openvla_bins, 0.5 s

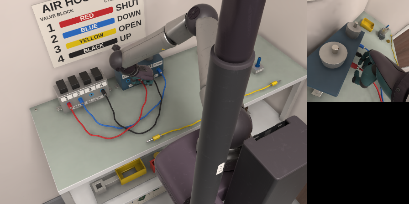R -50 -82 1328, -9 57 82, 89 -32 33, 10, tips 18 29 106, 17 65 108, 7 43 74, -10 40 66, -22 39 59. Base. Camera 964, -3 -67 -74

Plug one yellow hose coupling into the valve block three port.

132 128 116 128 121 119 26 128 128 128 128 128 128 128 128 128 128 128 128 128 128 128 128 128 128
